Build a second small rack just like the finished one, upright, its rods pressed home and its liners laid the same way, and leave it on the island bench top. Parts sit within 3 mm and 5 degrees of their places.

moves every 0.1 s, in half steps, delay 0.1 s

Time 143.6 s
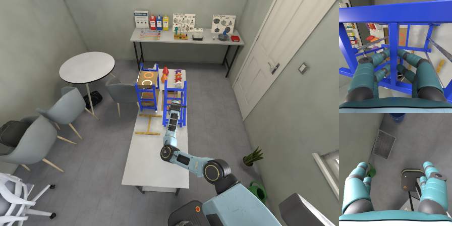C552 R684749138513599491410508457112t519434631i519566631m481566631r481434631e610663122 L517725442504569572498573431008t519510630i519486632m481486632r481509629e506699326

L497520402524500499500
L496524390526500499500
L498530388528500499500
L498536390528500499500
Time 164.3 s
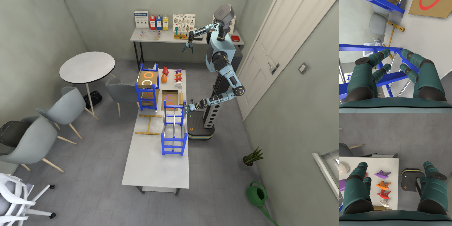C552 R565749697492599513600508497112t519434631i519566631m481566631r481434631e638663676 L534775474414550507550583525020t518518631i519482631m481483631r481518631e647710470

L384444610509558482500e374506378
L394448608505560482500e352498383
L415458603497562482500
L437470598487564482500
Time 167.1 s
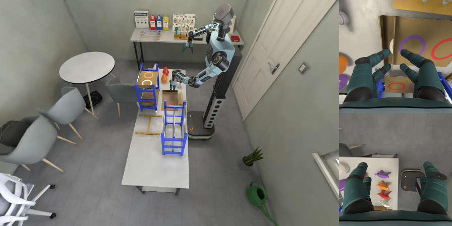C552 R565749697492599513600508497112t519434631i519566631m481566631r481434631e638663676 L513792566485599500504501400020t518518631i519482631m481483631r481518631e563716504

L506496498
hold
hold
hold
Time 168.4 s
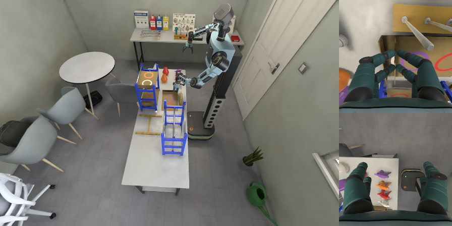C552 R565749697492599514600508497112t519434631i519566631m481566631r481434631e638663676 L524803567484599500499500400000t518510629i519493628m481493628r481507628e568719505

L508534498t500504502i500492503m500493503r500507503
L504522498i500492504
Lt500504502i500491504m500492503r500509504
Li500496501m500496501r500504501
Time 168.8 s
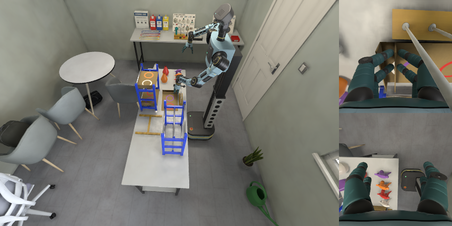C552 R565749697492599514600508497112t519434631i519566631m481566631r481434631e638663676 L525809567484599500499500400009t518513630i519487631m481488630r481512630e569720508

Li500499500
L502500498t500495500i500506499m500504500r500494499
Lr500495500
Lt500495500r500495500
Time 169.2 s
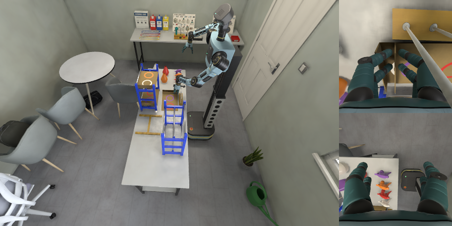C552 R565749697492599513600508497112t519434631i519566631m481566631r481434631e638663676 L525809567484599500499500400008t518512631i519487631m481487631r481512631e569720509

Lt500495500i500505500m500505500r500496500
Lt500495500i500504500r500495500
Lt501500500i500499500m500505500r500495500
Lt500496498i500506498m500505498r500495498
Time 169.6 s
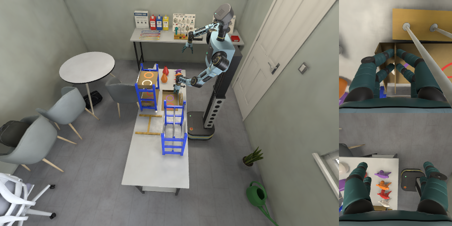C552 R565749697492599513600508497112t519434631i519566631m481566631r481434631e638663676 L525809567484599500499500400001t519508632i519490631m481491632r481508632e569719509

Lt500488494i500519491m500517491r500483491
Lt500480489i500529482m500528482r500473482
Lt500479487i500531479m500530479r500471479
Lm500529480r500471480
Lt500480488i500530480
hold
L502492498
L502482500
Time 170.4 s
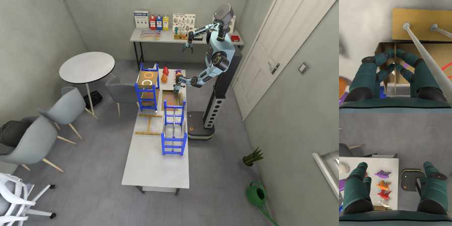C552 R565749697492599513600508497112t519434631i519566631m481566631r481434631e638663676 L525809567484599500499500400000t519505630i519493631m481493630r481506630e569719509

L502464500
L502444500
L504424498
L504408498502500500500
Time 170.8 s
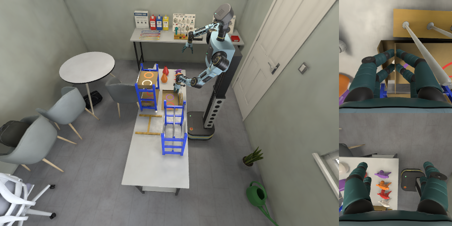C552 R565749697492599513600508497112t519434631i519566631m481566631r481434631e638663676 L525803568484599500498500400000t519505630i519493631m481493630r481506630e569720504

L506398498
L508392498
L526392501498494498500
L556398508496484494500
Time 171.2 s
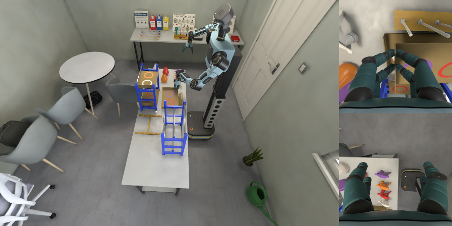C552 R565749697492599513600508497112t519434631i519566631m481566631r481434631e638663676 L525789568484599502498501400000t519505630i519493631m481493630r481506630e567719499

L588406511494474490500
L616416512492466488500e522514513
L624434492492466488500
L615458458494472490500
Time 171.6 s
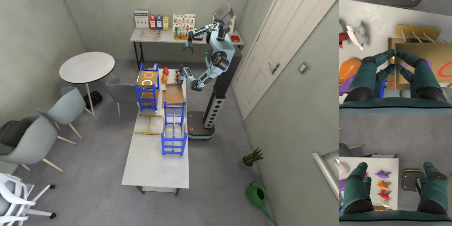C552 R565749697492599513600508497112t519434631i519566631m481566631r481434631e638663676 L537774569488599498510499400000t519505630i519493631m481493630r481506630e569720497

L599484415494482492500
L584508379496490496500
L573520357
L569526350
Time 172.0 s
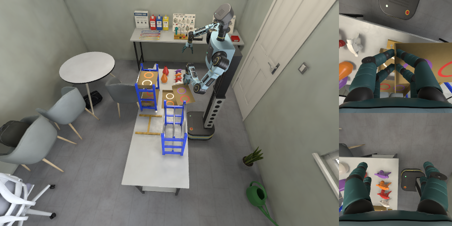C552 R565749697492599513600508497112t519434631i519566631m481566631r481434631e638663676 L555770556492600494522496403000t519505630i519493631m481493630r481506630e578724482

L567530348
L565534348498500498500
L559542350
L555552350
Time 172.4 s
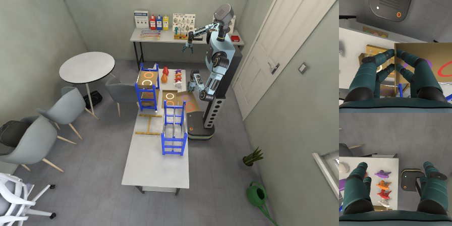C552 R565749697492599513600508497112t519434631i519566631m481566631r481434631e638663676 L563774535492600494522496403000t519505630i519493631m481493630r481506630e586719464

L549560350t500481489i500530479
L545564348
L543564346
L543560346500504500500
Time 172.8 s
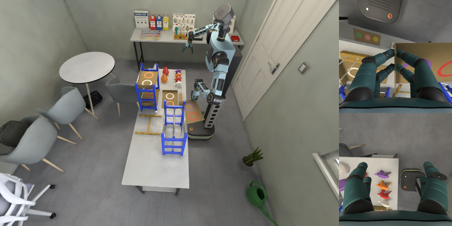C552 R565749697492599513600508497112t519434631i519566631m481566631r481434631e638663676 L571783511493600494522495403000t519505630i519493631m481493630r481506630e595706444

L543552344500508502500
L541536343502514504500
L538524339502520506500
L536514335504524508500
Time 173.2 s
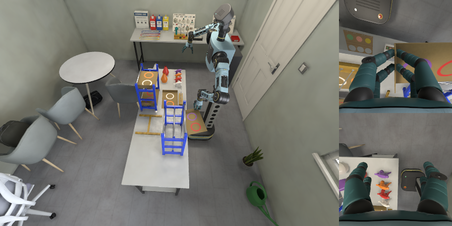C552 R565749697492599513600508497112t519434631i519566631m481566631r481434631e638663676 L578792487491599494519496402000t519505630i519493631m481493630r481506630e601689433

L534508335504526508500
L532504337504526508500
L529502355504524506500
L526502385504520504500
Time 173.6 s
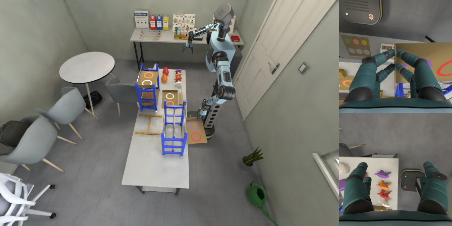C552 R565749697492599514600508497112t519434631i519566631m481566631r481434631e638663676 L583794460486599498506499400000t519506630i519493631m481493630r481506630e602672428

L519502423
hold
L505500484500502500500
L502500496
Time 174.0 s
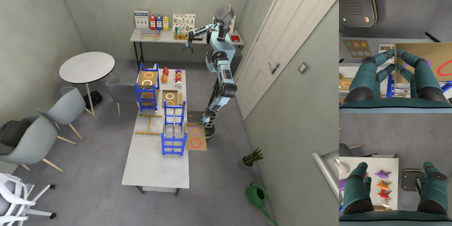C552 R565749697492599514600508497112t519434631i519566631m481566631r481434631e638663676 L586795445484599501497501400000t519506630i519493631m481493630r481506630e602667428

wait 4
L500500500
hold
L498500500
hold
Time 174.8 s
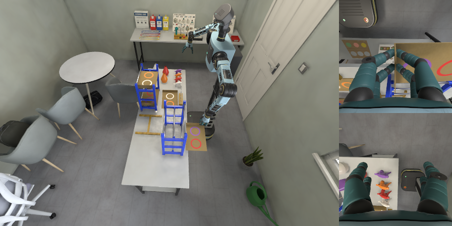C552 R565749697492599514600508497112t519434631i519566631m481566631r481434631e638663676 L586795445484599501497501400000t519506630i519493631m481493630r481506630e602666428

hold
hold
L488500502
L472502503498500502500
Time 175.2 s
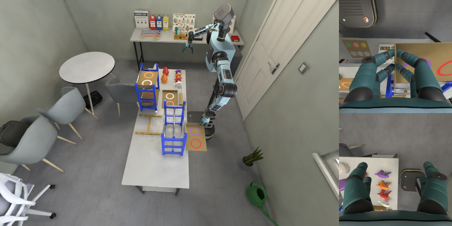C552 R565749697492599514600508497112t519434631i519566631m481566631r481434631e638663676 L586795445484599501497501400000t519506630i519493631m481493630r481506630e602667428

L448504504496500502500
L428504504494500502500t500482490i501530479m501529480r501472480
L416506505494500502500
L412504505494500502500
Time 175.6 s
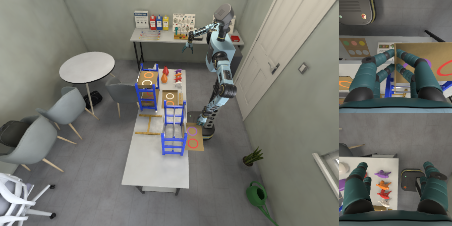C552 R565749697492599514600508497112t519434631i519566631m481566631r481434631e638663676 L577796445483599499497499400000t519506630i519493630m481493630r481506630e602668428

L414506507494500502500
L418504505
L426504507
L432504504
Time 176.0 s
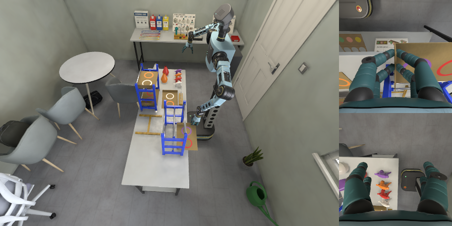C552 R565749697492599514600508497112t519434631i519566631m481566631r481434631e638663676 L562797446483598496497496400000t519506630i519493630m481493630r481506630e600674429

L438502504
L440502504
L448500504
L460500503
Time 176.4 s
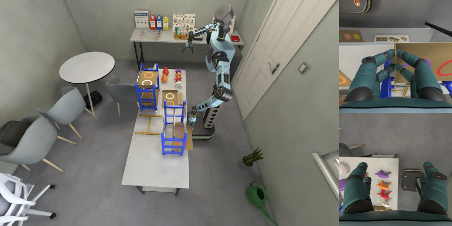C552 R565749697492599514600508497112t519434631i519566631m481566631r481434631e638663676 L553797447483598496497496400000t519506630i519493630m481493630r481506630e599678430

L476500503
hold
hold
L502500500498500500500
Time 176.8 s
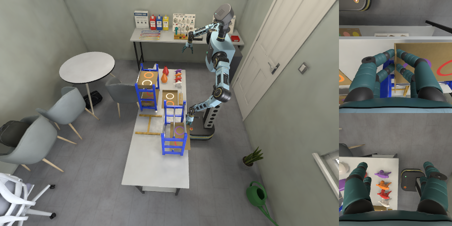C552 R565749697492599514600508497112t519434631i519566631m481566631r481434631e638663676 L549797447483598496497496400000t519506630i519493630m481493630r481506630e598680430

hold
L502500500
hold
L500500498
L500502498
L500504496
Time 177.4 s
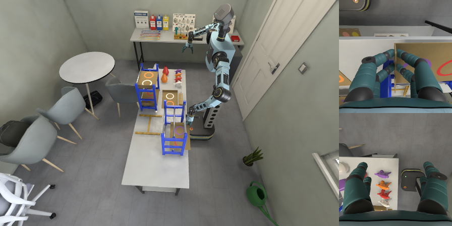C552 R565749697492599514600508497112t519434631i519566631m481566631r481434631e638663676 L549797447483598496497495400000t519506630i519493630m481493630r481506630e598680430

L500508496t499482490i501531478m501529480r501471480
L500510496
L502508498
hold
